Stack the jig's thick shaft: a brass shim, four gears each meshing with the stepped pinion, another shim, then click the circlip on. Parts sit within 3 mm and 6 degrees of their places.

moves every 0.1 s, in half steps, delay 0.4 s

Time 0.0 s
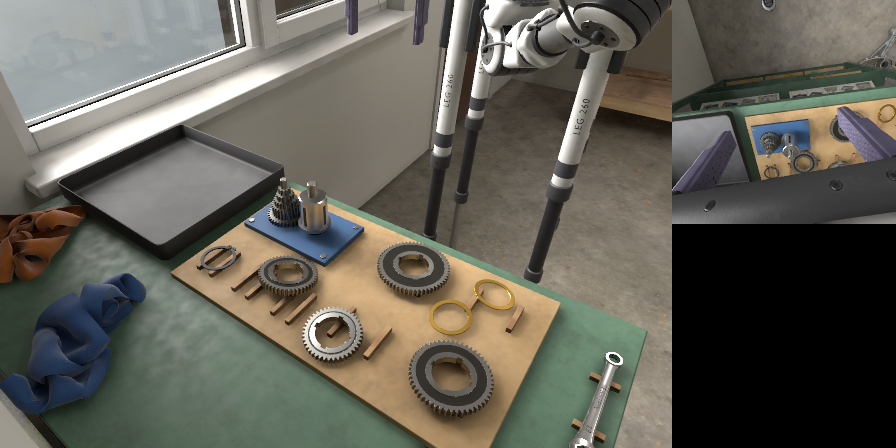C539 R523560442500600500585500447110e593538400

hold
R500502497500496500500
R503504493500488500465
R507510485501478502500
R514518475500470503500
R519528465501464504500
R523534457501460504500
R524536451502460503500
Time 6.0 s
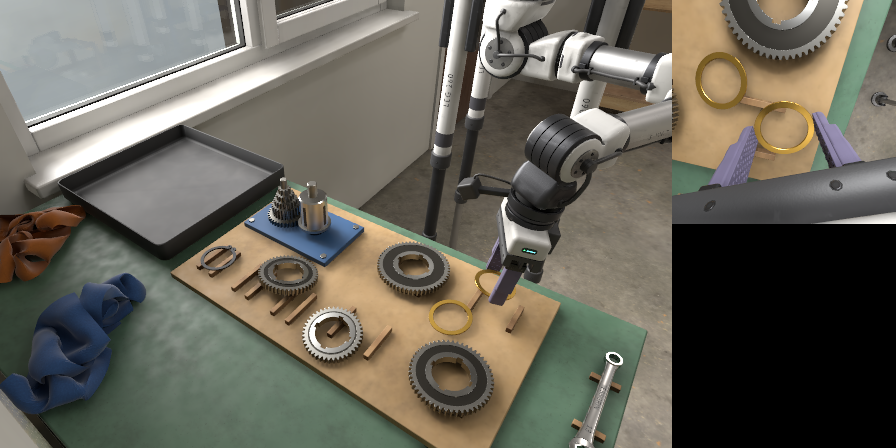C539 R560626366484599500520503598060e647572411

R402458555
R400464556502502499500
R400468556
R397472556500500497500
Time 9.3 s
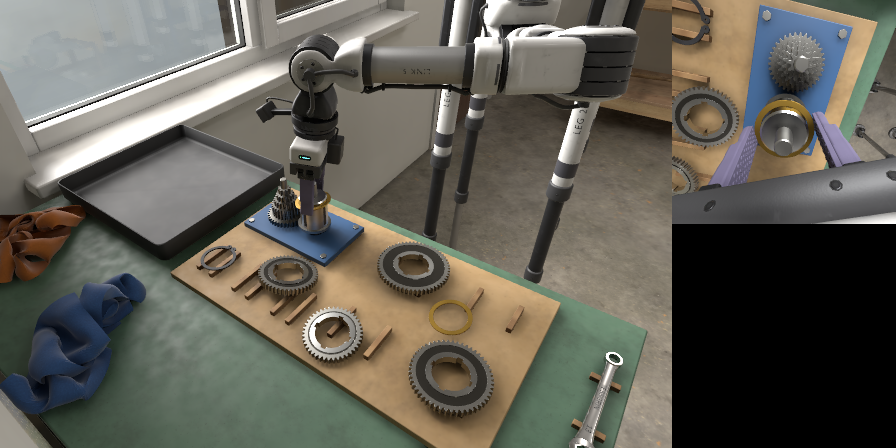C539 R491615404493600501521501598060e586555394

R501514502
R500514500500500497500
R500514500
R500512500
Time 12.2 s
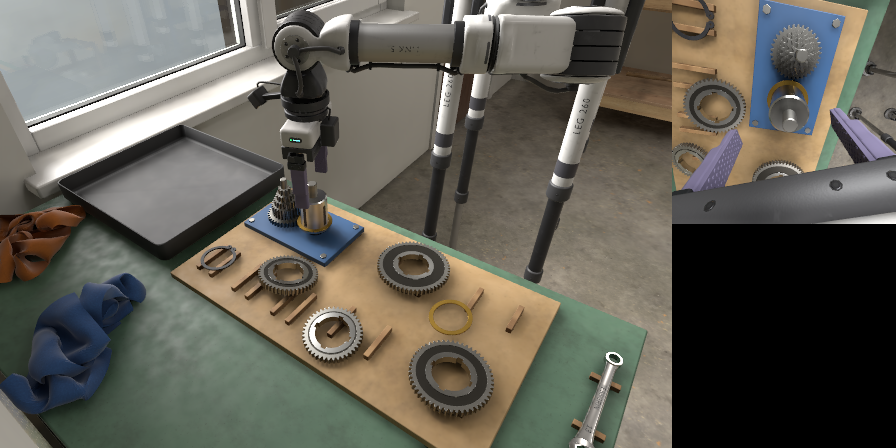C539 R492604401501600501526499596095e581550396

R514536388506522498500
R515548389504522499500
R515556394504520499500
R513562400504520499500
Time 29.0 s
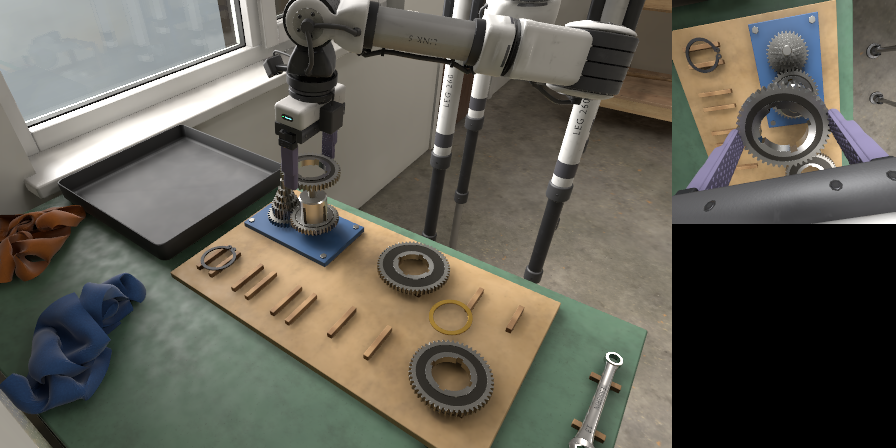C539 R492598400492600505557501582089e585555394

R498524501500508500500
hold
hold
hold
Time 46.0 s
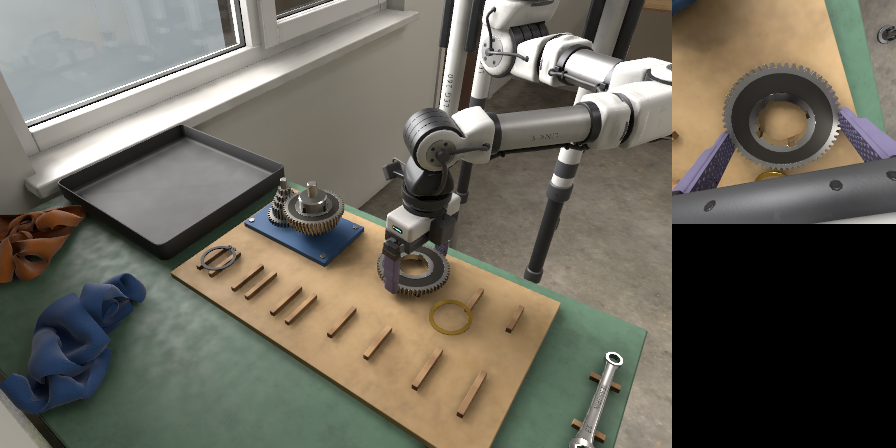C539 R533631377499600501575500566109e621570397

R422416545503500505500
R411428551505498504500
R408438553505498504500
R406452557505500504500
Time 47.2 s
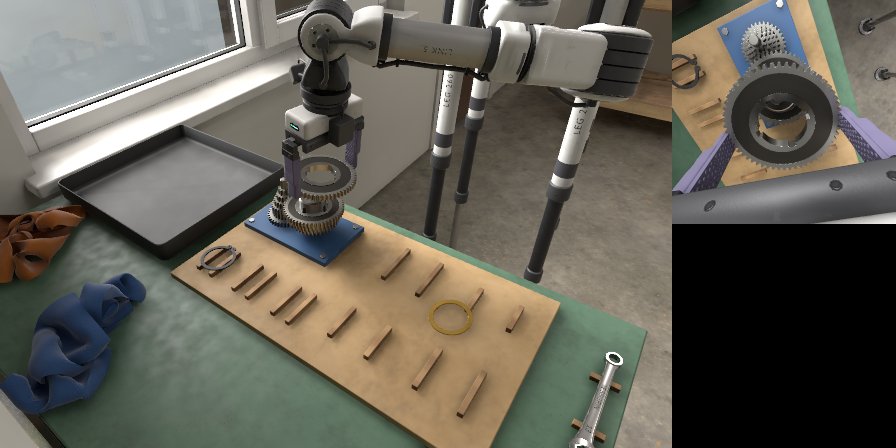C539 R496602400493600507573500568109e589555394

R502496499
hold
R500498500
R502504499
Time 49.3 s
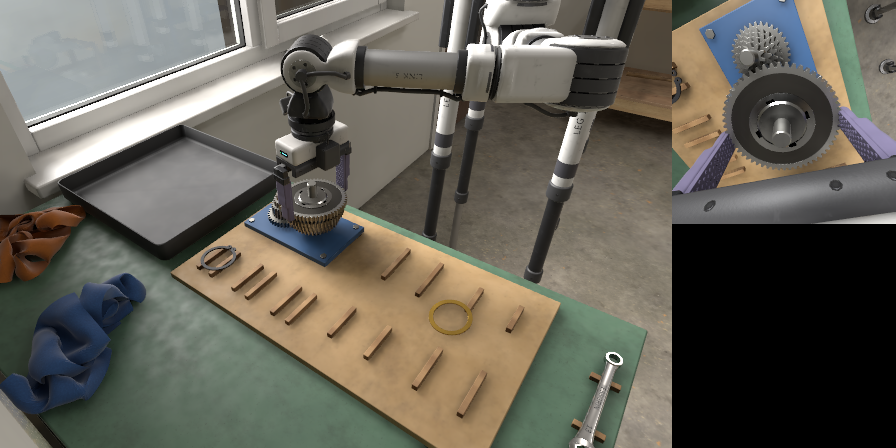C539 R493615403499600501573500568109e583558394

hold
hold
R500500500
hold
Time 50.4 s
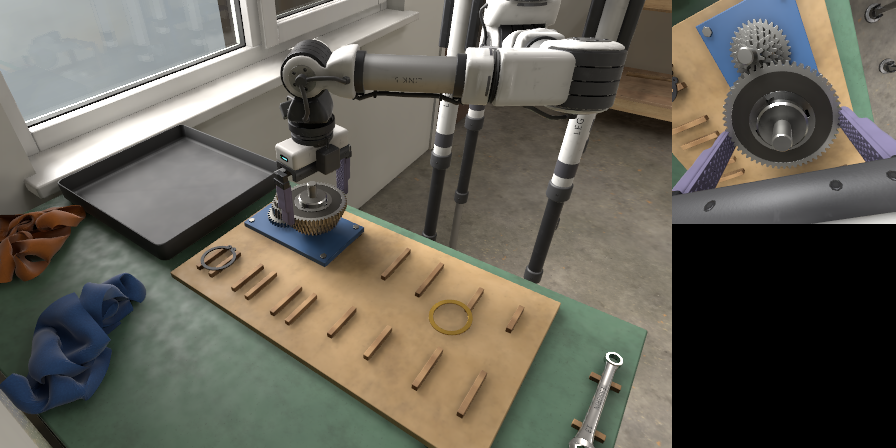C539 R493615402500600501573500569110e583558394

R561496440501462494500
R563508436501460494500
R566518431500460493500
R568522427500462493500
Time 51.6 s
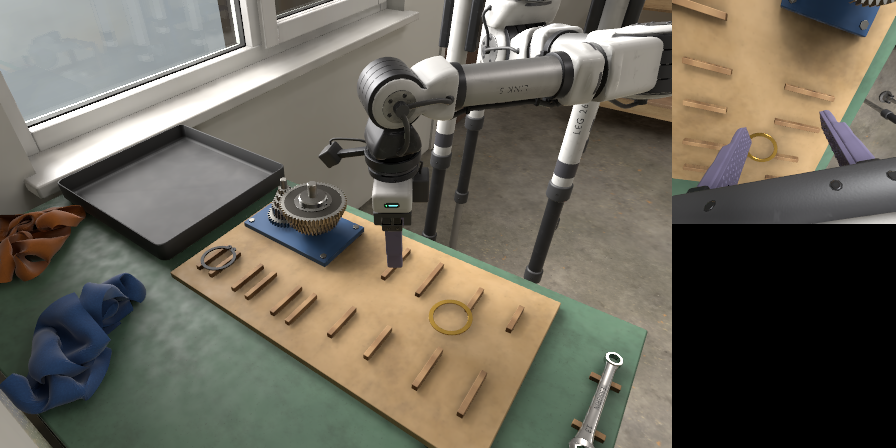C539 R525612370509600504510495599075e606555395

R530542474498474494500
R518534487498482497500
R508520494498490497500
hold
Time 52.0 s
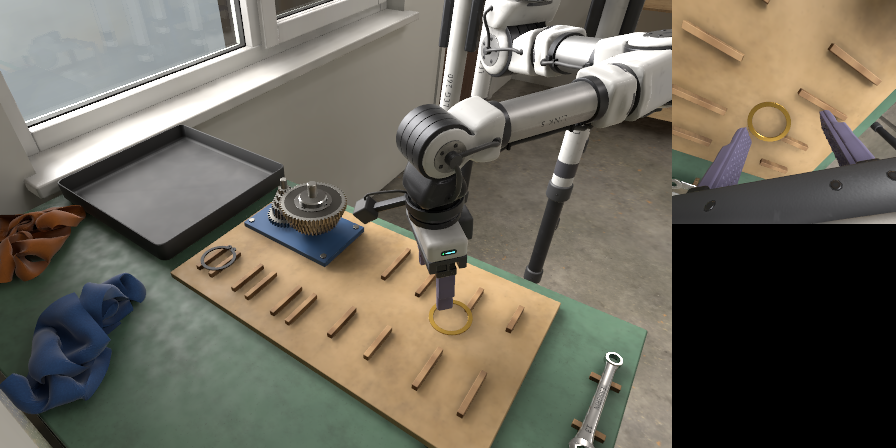C539 R537621358512599506483496598075e611558395

hold
hold
R501510502498500501500
R501522502
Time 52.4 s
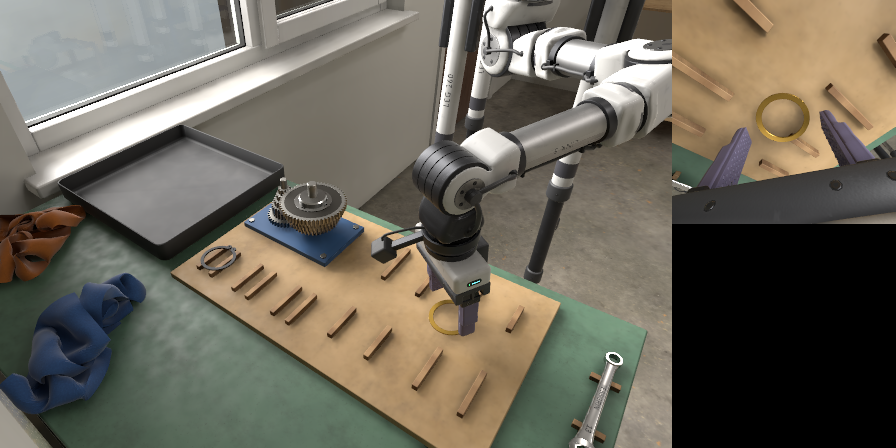C539 R542628354514599507469498595075e611561395

R501526502
R500518500
R500508500
hold
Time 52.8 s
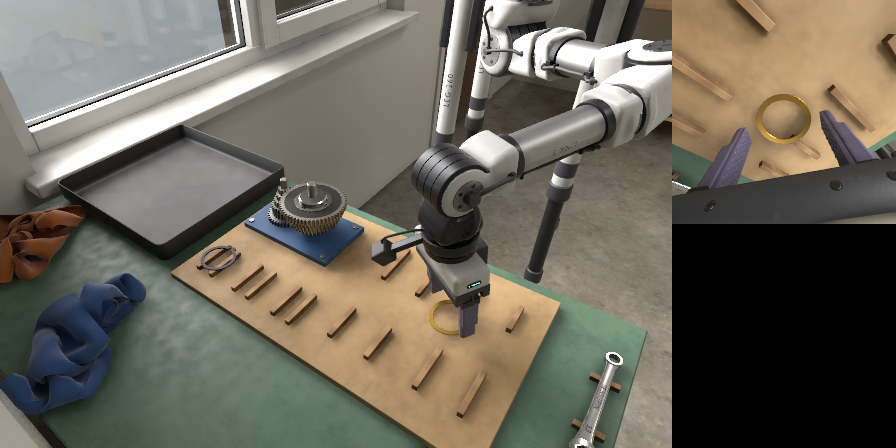C539 R542629354514599506469499595075e611561395

hold
R500500500500500500472
hold
hold
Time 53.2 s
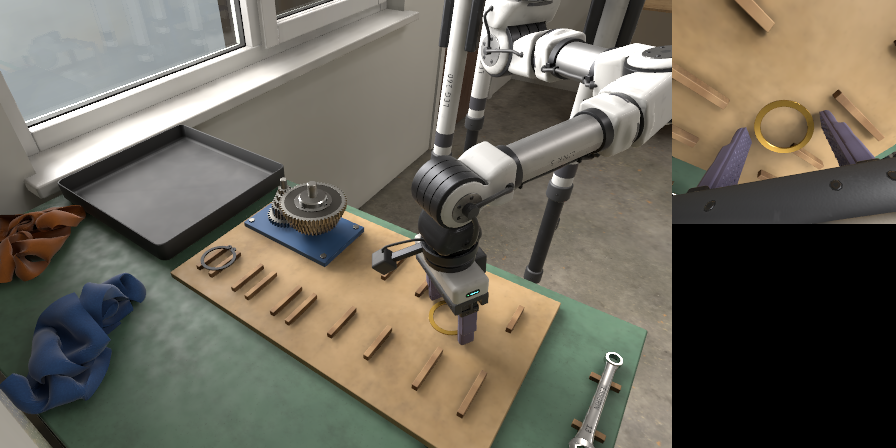C539 R542632355514599506469499595075e612563395

hold
hold
hold
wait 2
R493482505500500503500
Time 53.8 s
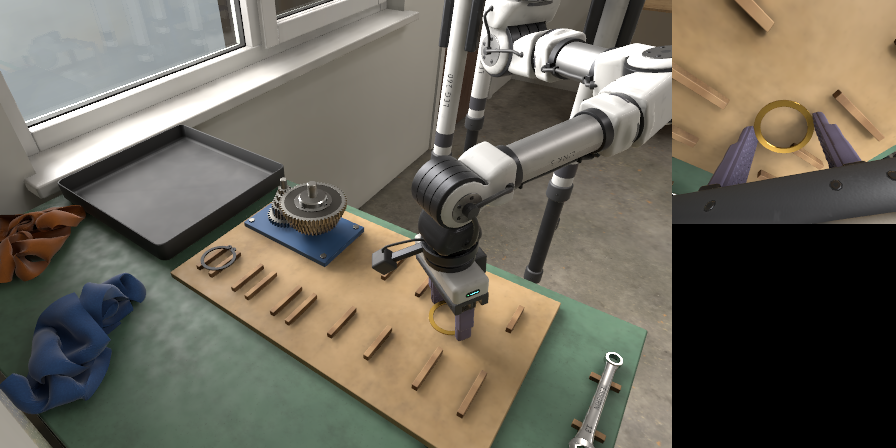C539 R542632355514599506469499595061e612563395

R484462509498500504500
R465442527497500507500
R450436547499500508500
R439436566497500510500
R436440572497500510500
R433446575497500510500
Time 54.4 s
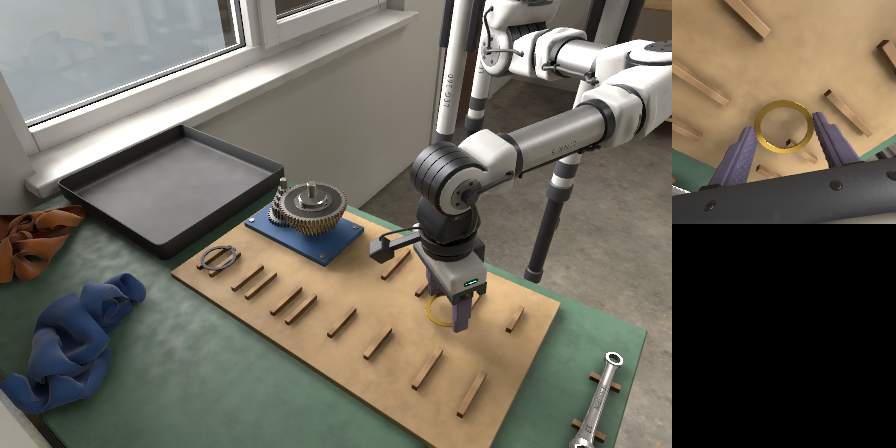C539 R540627356513599505469499595060e612562395

R433448575497500510500
R428452575497500510500
R427454574497500510500
R424460576499500508500
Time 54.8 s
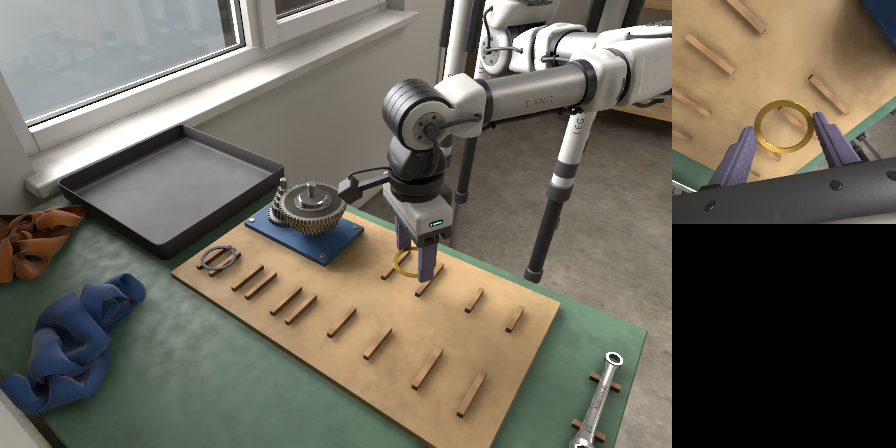C539 R528615369506600503469499595060e610555396

R423466579497500510500
R422474580497500510500
R424482576496500512500
R433504562498500511500
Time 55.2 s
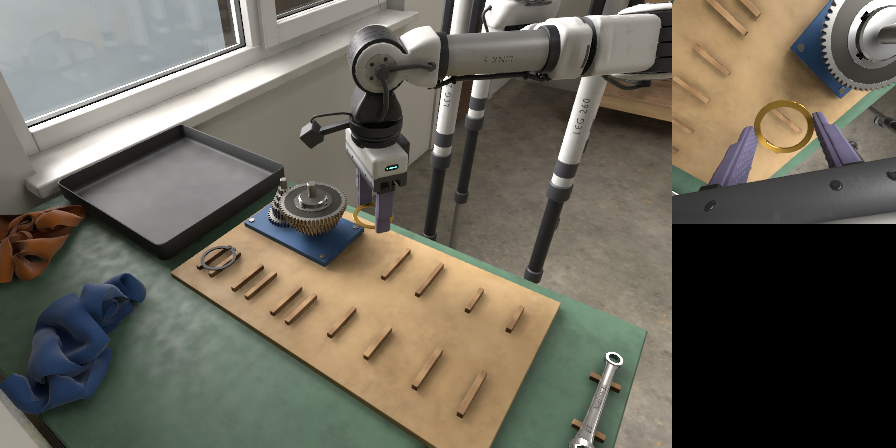C539 R513605384500600500469500595060e604549397

R449524546497500510500
R468538528497500507500
R484542512
R493528505
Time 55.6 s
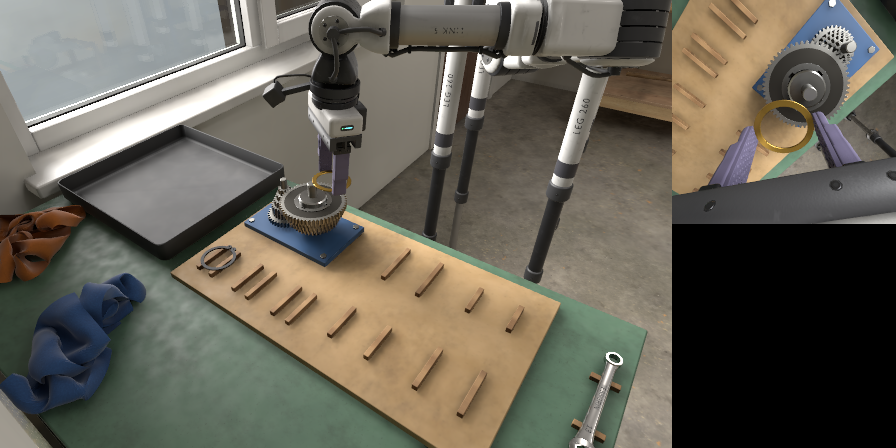C539 R498601399493600498469500595060e594545397

R498512501
R500500500
hold
hold
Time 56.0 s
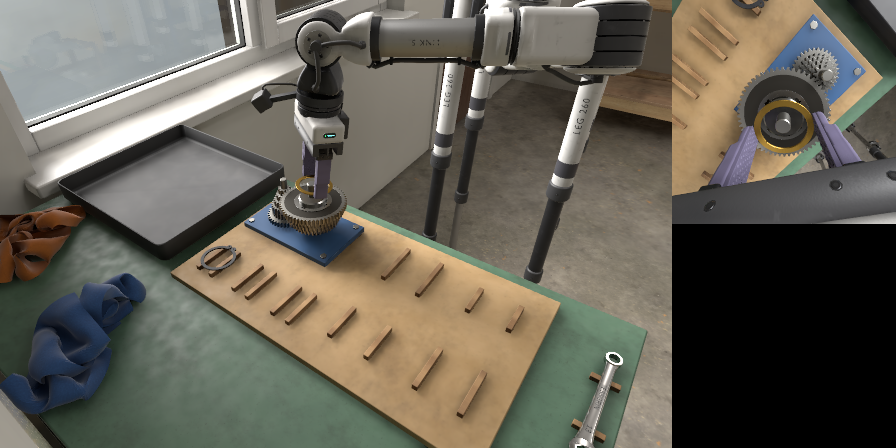C539 R492608404489599496469500595060e588548396

hold
R500500500
R500504500
R500508500
R499512498
R499512498
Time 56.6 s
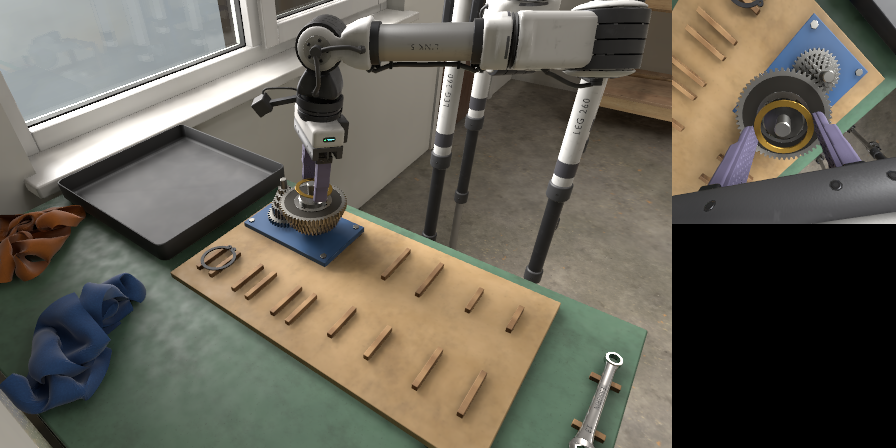C539 R492608404489599496469500595060e588548396

R499512498501500502500
R497510500
R493508497
R492506499499502498500
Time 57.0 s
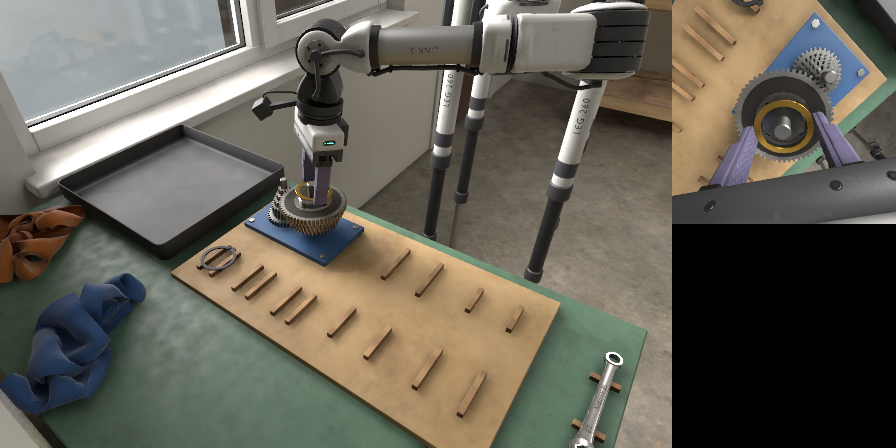C539 R492610404489599496469500595060e588549396

R494504499499500496500
R497504500503500493500
R497504500505500489500
R497504500504500488500
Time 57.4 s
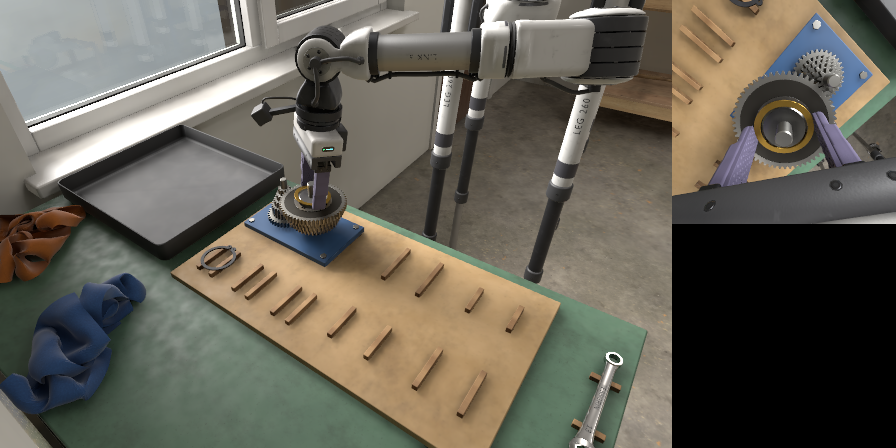C539 R491612404489599497469499595060e588550396

R500504500503500490514
R500502500501500494513
hold
hold
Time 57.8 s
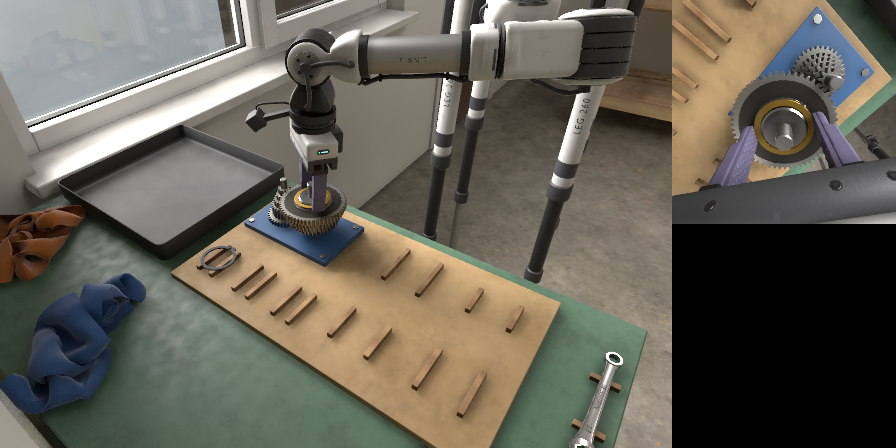C539 R491613404495600499469499595060e584550396

R500500500
hold
hold
hold
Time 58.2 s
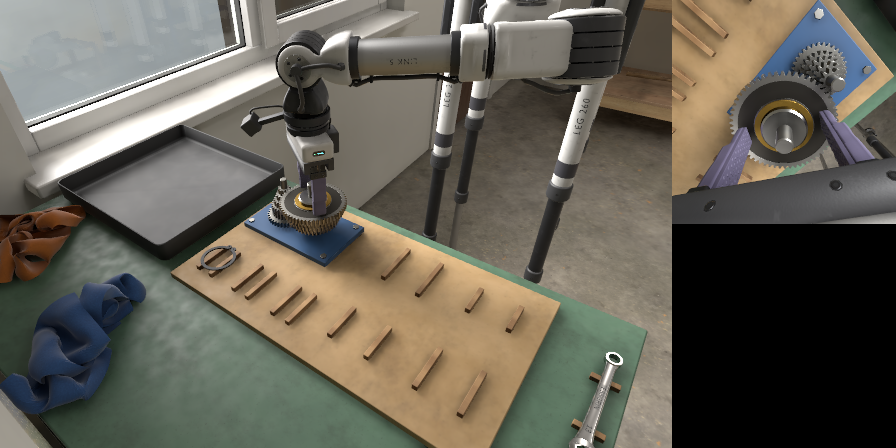C539 R491613404499600500469500595074e581550396

hold
R496482498500498500500
R488466494500494500500
R466458483500488500500
R442466473500484500500
R419480465500482500500
R406494461500480500500
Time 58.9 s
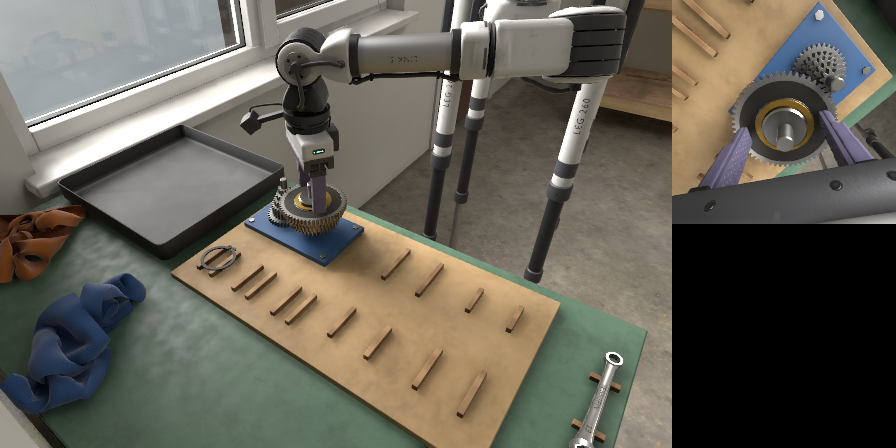C539 R490611404499600500468500595073e581550396

R401510460500478500500
R402524459500480500500
R411542460499480498500
R421558465497482500500
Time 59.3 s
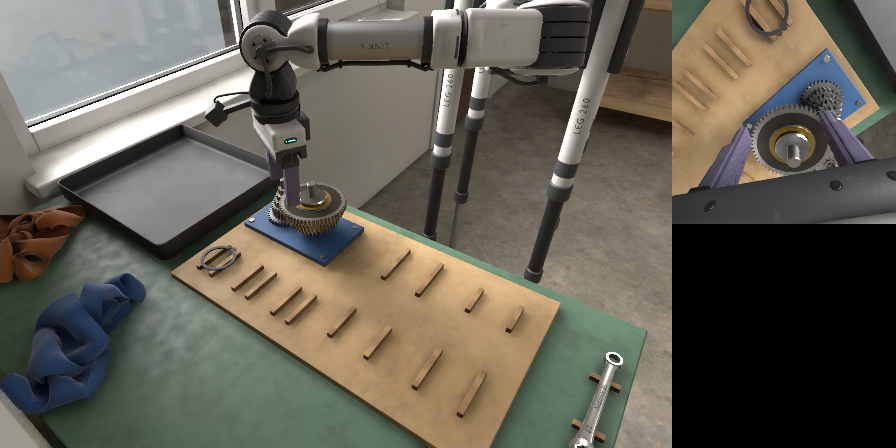C539 R478605398499600500458500591073e571548398

R440576474498484501500
R458584483498488501500
R479574491498492501500
R492556499498496501500
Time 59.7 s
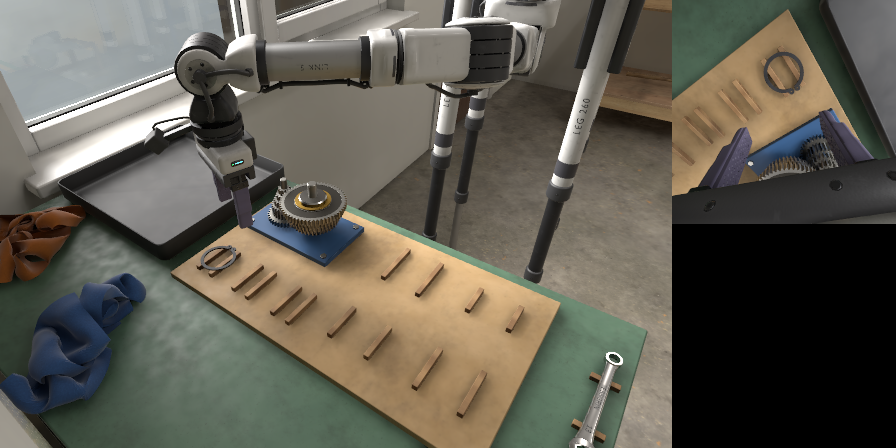C539 R459611390501600501445500584073e550554404

R500530500
hold
hold
hold
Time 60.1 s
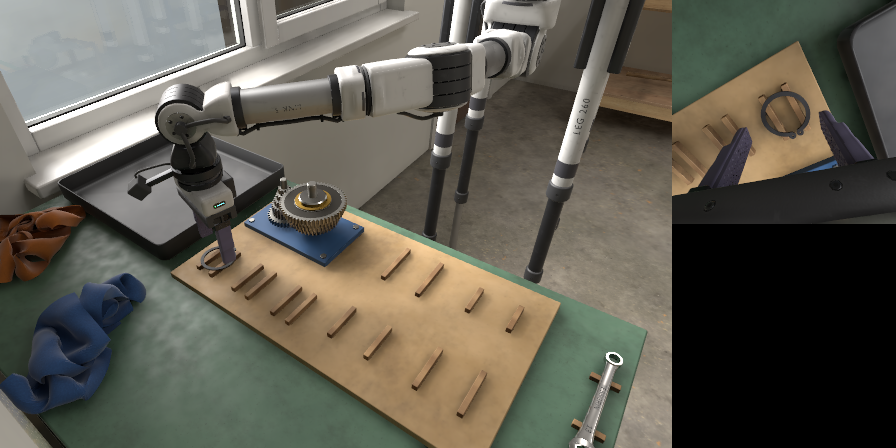C539 R452625387500600500439500579073e539564409

R497506500
R494512502
R496514501
R498512501
hold
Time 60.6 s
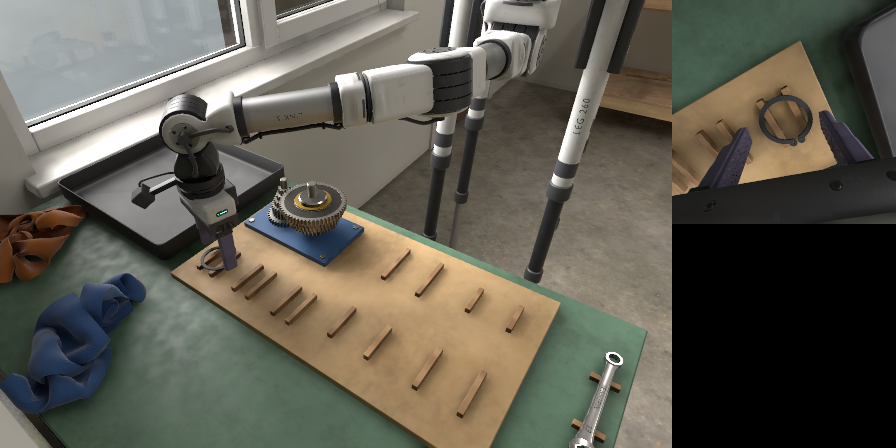C539 R452628387500600500439500579073e540566408

hold
hold
R500500500500500500471
hold
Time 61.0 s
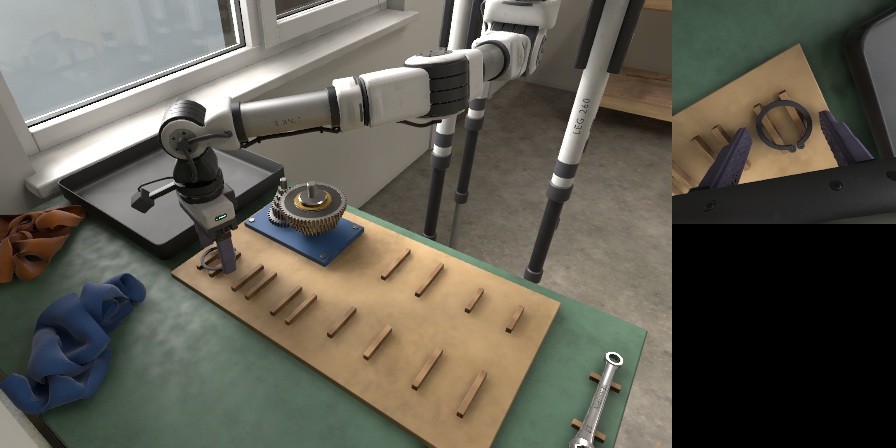C539 R451631387500600500439500579073e539567409

hold
hold
hold
hold
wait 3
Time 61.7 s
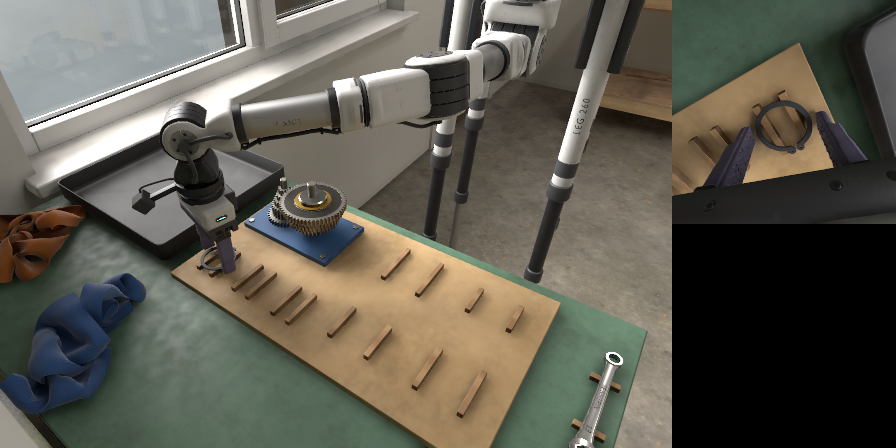C539 R451631388500600500439500579059e539567409

hold
R500476500
R503450500
R513420505500500503500
R526406513
R548404523497498502500
R570416534497500502500
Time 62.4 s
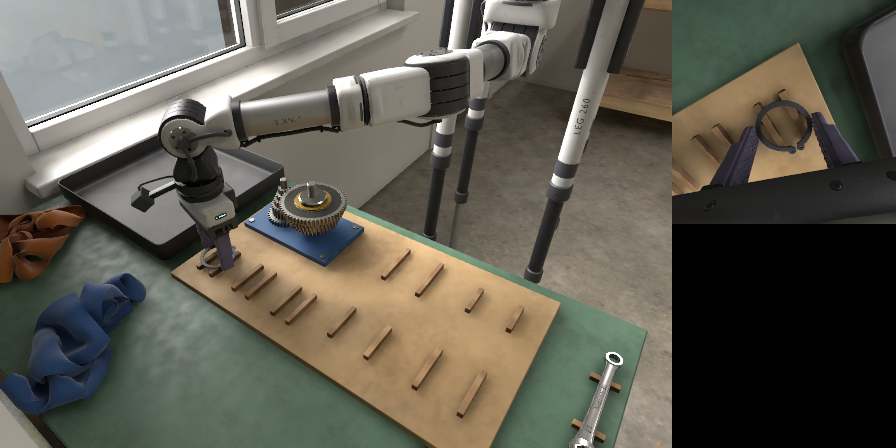C539 R451628388500600500439500579058e539567409

R591434539498500504500
R605448541498500504500e619456467
R612468544498500504500e619484467
R610484545498500504500e615498472
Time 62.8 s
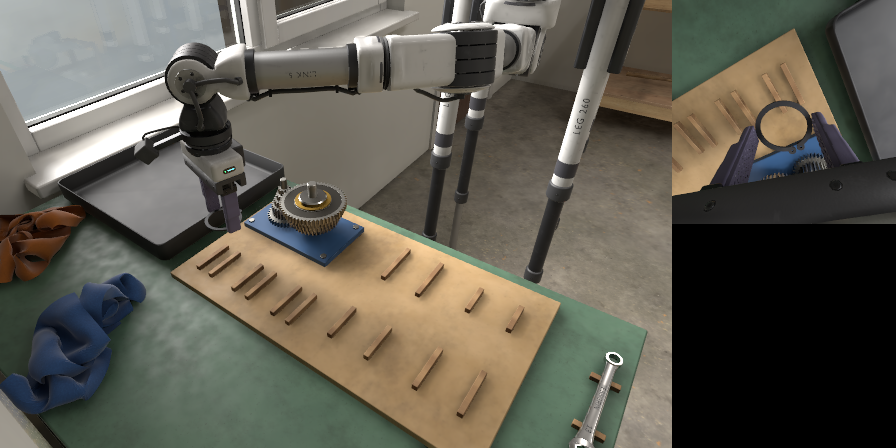C539 R458610391498600498438500579058e546556406

R597506540498500504500e601502480
R576524532
R545540519498500501500
R520546508
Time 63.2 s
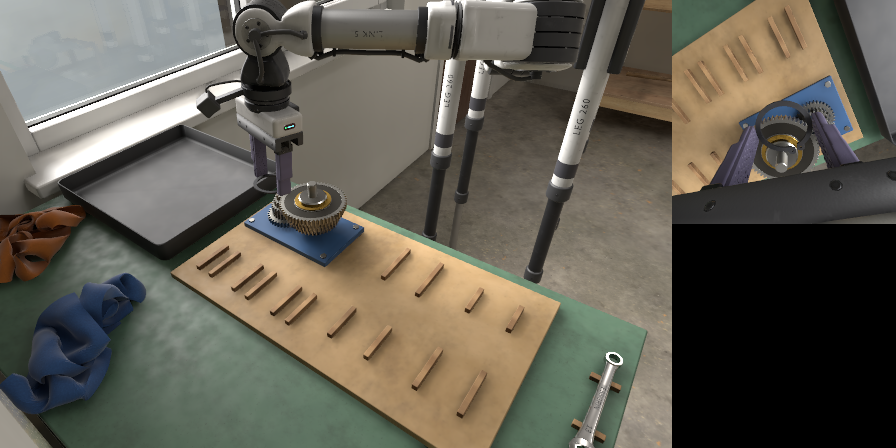C539 R476601398494600495439500579058e570547399

R504532499
hold
hold
hold
